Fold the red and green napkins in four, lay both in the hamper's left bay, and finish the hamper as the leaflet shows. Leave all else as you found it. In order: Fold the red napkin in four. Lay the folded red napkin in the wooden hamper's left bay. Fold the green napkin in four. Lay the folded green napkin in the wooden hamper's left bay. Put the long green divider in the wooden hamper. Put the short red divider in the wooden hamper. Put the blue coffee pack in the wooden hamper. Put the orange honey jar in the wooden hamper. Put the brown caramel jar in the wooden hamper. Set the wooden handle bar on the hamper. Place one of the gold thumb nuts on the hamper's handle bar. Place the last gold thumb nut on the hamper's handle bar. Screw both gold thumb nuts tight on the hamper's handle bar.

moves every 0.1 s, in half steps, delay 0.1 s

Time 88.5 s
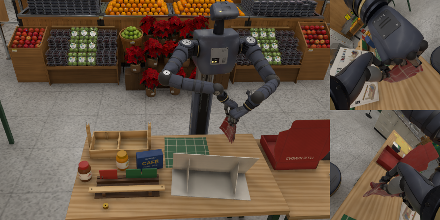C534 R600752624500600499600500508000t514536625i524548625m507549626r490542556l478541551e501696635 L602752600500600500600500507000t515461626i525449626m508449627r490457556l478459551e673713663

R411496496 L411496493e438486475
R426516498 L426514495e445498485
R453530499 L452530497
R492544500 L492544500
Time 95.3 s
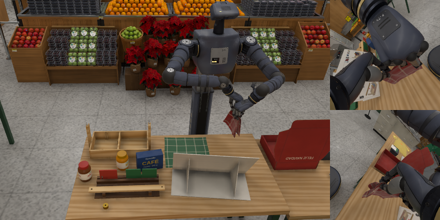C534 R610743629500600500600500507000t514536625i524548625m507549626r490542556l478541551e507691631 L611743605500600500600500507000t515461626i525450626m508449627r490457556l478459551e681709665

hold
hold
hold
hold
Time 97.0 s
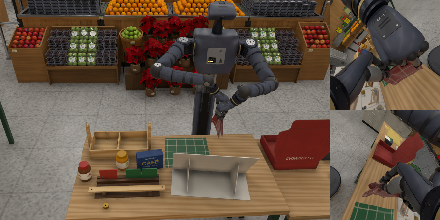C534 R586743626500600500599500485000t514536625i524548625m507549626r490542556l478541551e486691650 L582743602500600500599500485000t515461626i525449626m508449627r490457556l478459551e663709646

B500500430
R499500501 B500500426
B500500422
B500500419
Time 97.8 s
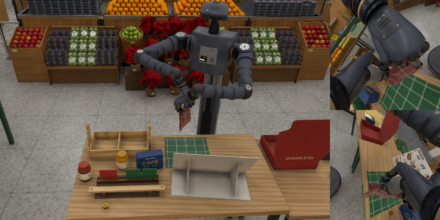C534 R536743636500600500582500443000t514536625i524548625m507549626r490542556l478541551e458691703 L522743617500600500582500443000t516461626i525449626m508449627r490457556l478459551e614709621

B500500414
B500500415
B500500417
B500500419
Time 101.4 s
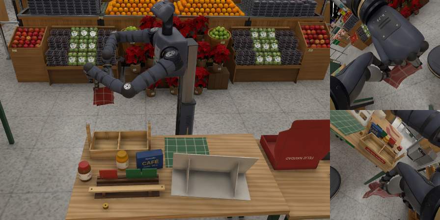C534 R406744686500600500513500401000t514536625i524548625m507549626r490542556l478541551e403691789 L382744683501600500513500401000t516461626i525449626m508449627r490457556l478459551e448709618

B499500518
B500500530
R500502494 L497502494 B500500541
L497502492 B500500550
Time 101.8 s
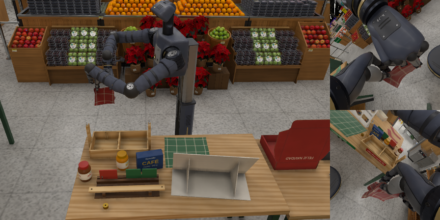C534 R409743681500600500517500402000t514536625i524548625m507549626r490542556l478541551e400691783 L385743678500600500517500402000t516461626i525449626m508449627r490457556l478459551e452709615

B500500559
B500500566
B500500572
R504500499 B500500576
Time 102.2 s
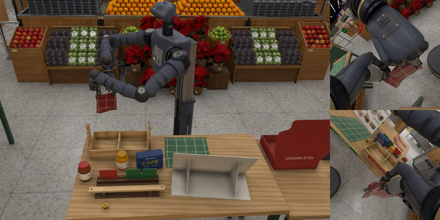C534 R416744663500600500534500406000t514536625i524548625m507549626r490542556l478541551e390691763 L393743655500600500534500406000t516461626i525449626m508449627r490457556l478459551e471709605

L500500497 B500500579
B500500580
B500500579
B500500577
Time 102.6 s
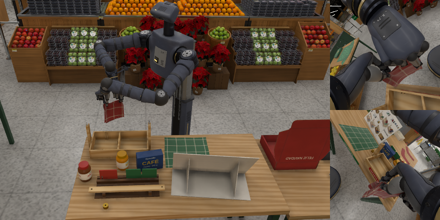C534 R431744642500600500554500416000t514536625i524548625m507549626r490542556l478541551e383691733 L411743629500600500554500416000t516461626i525449626m508449627r490457556l478459551e498709598

B500500574
B500500568
B500500561
R499500501 B500500552
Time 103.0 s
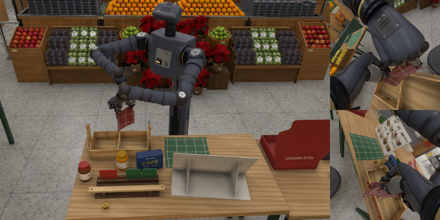C534 R450743626500600500572500430000t514536625i524548625m507549626r490542556l478541551e383691704 L433743609500600500572500430000t516461626i525449626m508449627r490457556l478459551e524709598

B500500543
R499500504 L496500501 B500500533
B500500523
R497500503 B500500511
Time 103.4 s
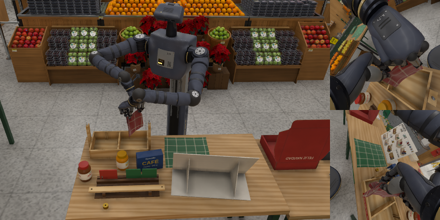C534 R463743618500600500580500440000t514536625i524548625m507549626r490542556l478541551e386691687 L448743599500600500580500440000t516461626i525449626m508449627r490457556l478459551e540709600

R497500503 L497498500
hold
R497500503
L500500500
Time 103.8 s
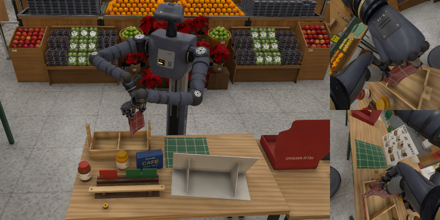C534 R465743617500600500581500442000t514536625i524548625m507549626r490542556l478541551e387691684 L450743598500600500581500442000t516461626i525449626m508449627r490457556l478459551e542709601

hold
hold
hold
hold
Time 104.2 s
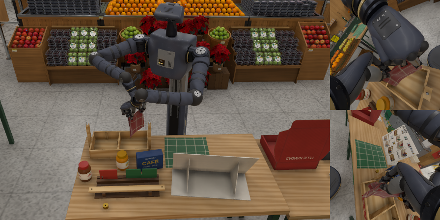C534 R465743617500600500581500442000t514536625i524548625m507549626r490542556l478541551e387691685 L450743598500600500581500442000t516461626i525449626m508449627r490457556l478459551e542709601

hold
hold
hold
R484500499500496500500 L491502494500496500500
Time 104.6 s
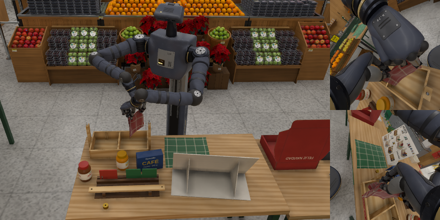C534 R464743617500600500581500442000t514536625i524548625m507549626r490542556l478541551e387691685 L450743598500600500581500442000t516461626i525449626m508449627r490457556l478459551e542709601

R467502496500492500500 L479506490500492500500
R448504493500480500500 L463508483500480500500
R432506492500470500500 L455508478500470500500
R425508491500466500500 L452508475499466501500
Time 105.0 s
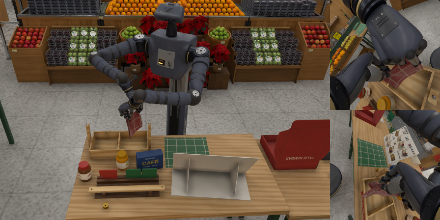C534 R458744616500600500586500448000t514536625i524548625m507549626r490542556l478541551e385692687 L446744596500600500585500448000t515461626i525450626m508449627r490457556l478459551e539709601

R426508489500466500500 L453508479499464501500
R428506488500464500500 L455506480499464501500
R426506486500464500500 L455506480500466500500
R425508485500464500500 L452506480500466500500
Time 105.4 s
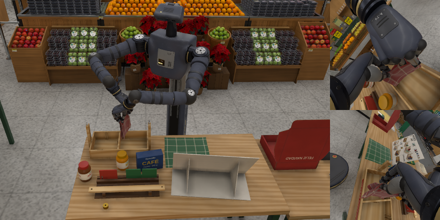C534 R442745614500600500596500472000t514536625i524548625m507549626r490542556l478541551e385695689 L436746591500600500596500472000t515461626i525450626m508449627r490457556l478459551e533708603

R425510485500464500500 L453508482497464500500
R429514486501464501500e518496470 L459514485497464500500
R439520488500468503500e520498469 L467524487499468501500
R460542492500480503500e518512476 L479544493499480501500
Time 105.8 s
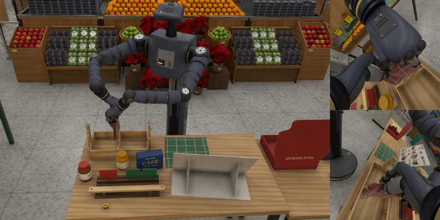C534 R426748611501600500600499498000t514536625i524548625m507549626r490542556l478541551e388695684 L426748587501600500600499498000t515461626i525450626m508449627r490457556l478459551e526707605

R483564497e514524489 L489564497
R500574500500498500500e514532494 L500572500
R514572500500500497500e516534496 L516572498500500497500
R540562503500500494500 L541562501501500493500
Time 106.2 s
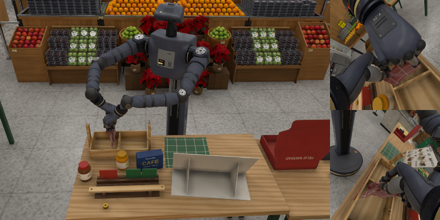C534 R421759610501600500600499507000t514536625i524548625m507549626r490542556l478541551e391700681 L423760586500600500600500507000t515461626i525450626m508449627r490457556l478459551e523712608

R564550504500500489500 L565550505500500489500
R578542507500500483500 L579542505500500483500e554512486
R579540508501502479500 L579540505501500479500
R575542507501500476500 L572544504503500475500
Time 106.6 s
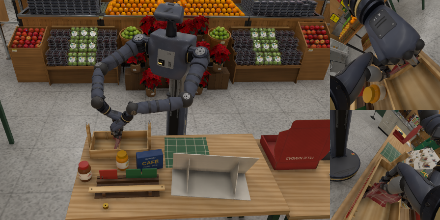C534 R433771611509600501599491507000t514536625i524548625m507549626r490542556l478541551e395708680 L435772587509600500599491507000t515461626i525450626m508449627r490457556l478459551e531717607

R567548507501500473500 L566550504503500472500
R559554505501500473500 L559552502503500472500
R555556504501500476500 L557554502503500475500
R552556504501500479500 L554554502501500479500
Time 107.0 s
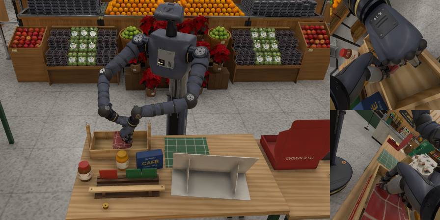C534 R449781612527596502596473507000t514536625i524548625m507549626r490542556l478541551e402719679 L450782588527596502596473507000t515461626i525450626m508449627r490457556l478459551e536718607

R548554505500502480500e542536488 L550552504500500480500
R540548505500502483500 L542546503500500483500
R530540504501500487500 L533540504501500487500
R520528503 L523528503
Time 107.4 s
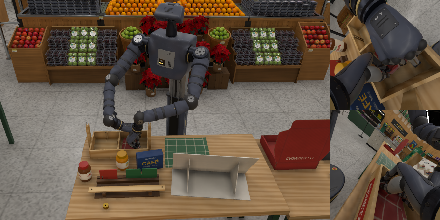C534 R460792613541591502591459506000t514536625i524548625m507549626r490542556l478541551e412727677 L461793589541591502591459507000t515461626i525450626m508449627r490457556l478459551e538721608

R513516501 L521522501501500496500
R506508497 L516516496
hold
hold
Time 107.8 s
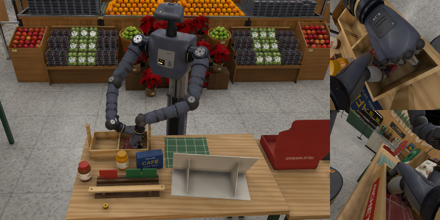C534 R463796613544590503590456506000t514536625i524548625m507549626r490542556l478541551e417729675 L465797589544590502590456506000t515461626i525450626m508449627r490457556l479459550e539723609

hold
Rt503518494 Lt501480493m497509495
Rt502512496i499499499m499497497r500500502l500500501 Lt501487495i498505498m498504496r500501502l500500502
Rt501501498i501510501m499508498r500498506l500499503 Lt500501498i500491501m499494498r500501504l500501503
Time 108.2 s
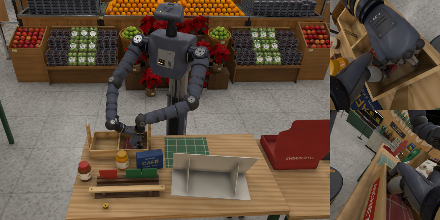C534 R463796613544590503590456506000t514536625i524548625m507549626r490542556l478541551e416729675 L465797589544590502590456506000t515461626i525450626m508449627r490457556l479459550e539723609

Rt501493499i500516501m499516499r500497507l501498507 Lt500510499i499487500m500487499r500504507l500502506
Rt501491500i500517501m499516500r500498507 Lt500512499i500484501m500487500r500502507l500502506
Ri499512500 Lt500511500i499490499l500501505
Ri500505499m500503500r500501503l500500502 Lr500499503l500500504
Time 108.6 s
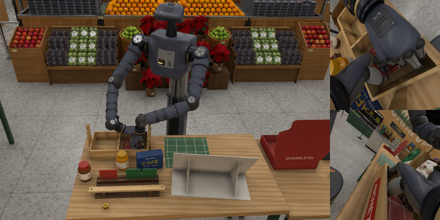C534 R463797613544590503590456506014t515533624i524561626m506562625r490540563l479539557e416729675 L465797589544590502590456506013t515467625i524440626m506438625r490460562l479461555e539723609

Rt500495501i500500499r500500502 Lt500501500i500495499m500497500r500500502l500500504
R499500499t500495501l500500501 L496500499i500496500m500497500l500500505
R497494497t500495501 L494494497
R496486499t500495500 L491484497i501497501m500497501
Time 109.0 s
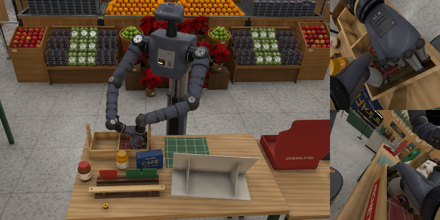C534 R463796613544590503590456506020t515530624i524565625m506566625r490540566l479539559e416729675 L465797589544590502590456506022t515472624i523435624m506435625r490460566l479461560e539723608

R493474499 L489472497
R492462500t500501500 L487460499t500498499i500498500l500500499
R489442500500500506500 L486442500501500507500t499500500i500502500m500502500e508474483
R487426499499500513500t500503500 L486426500500500514500t500501500l500500498
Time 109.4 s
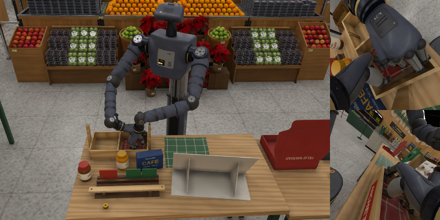C534 R462791613543590503590456506025t515526624i524565625m506566625r490540566l479539559e412727677 L463791589544590502590456506024t515471624i524432625m506433625r490460566l479461562e539721607

R487412499497500517500e442448513 L486412500499500518500l500500498
R489406503499500518500t500501500 L487406501499500518500
R489400503499500521500 L487402501499500521500i500501500
R489400503500500523500 L487402501500500523500
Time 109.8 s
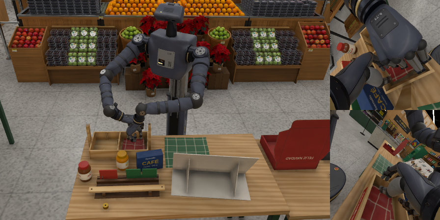C534 R458773613532595502594467506022t515528624i524565625m506566625r490540566l479539559e401717680 L460774589533595501594467506023t515472624i524434625m506435625r490460566l479461560e544715603

R492398503499500524500e467426493 L489400500499500524500
R496400501499500524500e476424487 L491404497499500524500
R497418497500500520500e487440487 L494420497500500520500
R497444494500500514500e496460487 L496442499500500514500
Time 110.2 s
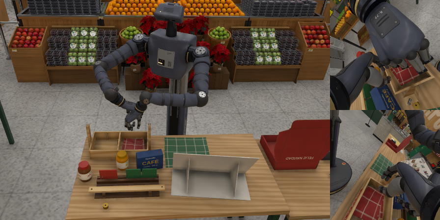C534 R456752613515599500599485506022t515528625i524565625m506566625r490540566l479539559e393702679 L457753589515599500599485507022t515472624i524435625m506435625r490460566l479461560e551710600

R499472496 L497472500
R499490499 L497492500
hold
L500500500
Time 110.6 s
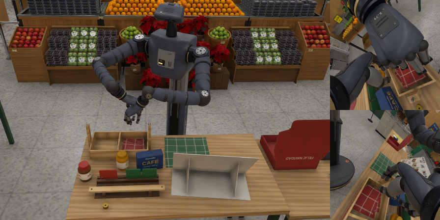C534 R455744612509600500599491506022t515528625i524565625m506566625r490540566l479539559e393697677 L456745588509600500599491506022t515472624i524435625m506435625r490460566l479461560e553708599

Lt500499500i500499500
Lt515495500i501489502m500495502r500500501
Lt539476492i503461498m500471505r499500517l500500504
Lt550458477i503439485m500439496r496473548l496492529
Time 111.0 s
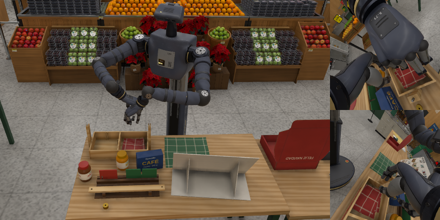C534 R455744612509600500599491506022t515528625i524565625m506566625r490540566l479539559e393697677 L456745588509600500599491506023t518471624i524432626m506434626r490460566l479461560e553708599

Lt536444461i501437472m498427481r492421547l487458544
Lt504443455i500461476m498441472r493402517l480424524
Lt489461468i500482485r496424488l481429501
Lt491482485i500497497m499493494l493463490
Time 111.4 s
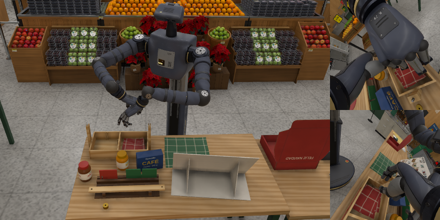C534 R455744612509600500599491506022t515528625i524565625m506566625r490540566l479539559e393697677 L456745588509600500599491507040t569416589i527363604m505358613r483393620l465425605e553708599

Lt495497499i500504504m500511509r500491492l499491494
Lt498508510i501512510m500551523r501522513l502506504
Lt490515516i502523517m500596500r505576512l508539511
Lt481520516i502520514m501596453r507600475l517572490
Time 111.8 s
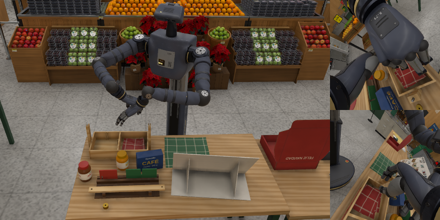C534 R455744612509600500599491506022t515528625i524565625m506566625r490540566l479539559e393697677 L456745588509600500599491506019t557399578i527364605m505365617r483364605l459387594e553708599

Lt478516512i502514509m502560441r506575442l517567462
Lt484508505i500509504l516535453
Lt492505501i500507503l507507472
Lt498502500m500499494r500499494l500501491
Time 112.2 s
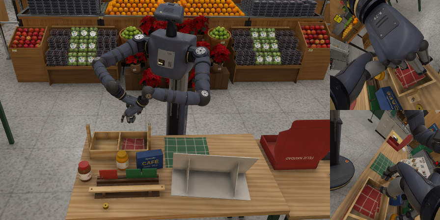C534 R455744612509600500599491506022t515528625i524565625m506566625r490540566l479539559e393697677 L456745588509600500599491507000t535419595i529385619m506461570r490463565l478462567e553708599

R499500501 Lt500503500r500500498l500500497
R490498507500506503500 Lt500502500
R479496513500516503500 Lr500500499
R466492523501526504500 Ll500500498
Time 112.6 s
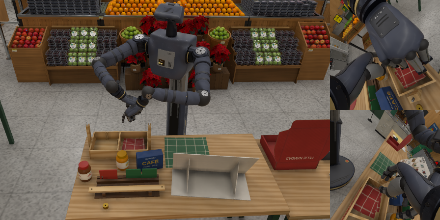C534 R454744613508600500600492505022t515528625i524565625m506566625r490540566l479539559e392697678 L456745588509600500599491507000t533421595i529390621m506460564r490463559l478463557e553708599

R459490530501532504500 L499500501499498501500
R456488533501534504500 L497502506499492501500
R455486534501536504500 L497506511500484503500
R456486533501536504500e465478567 L496512518499476504500
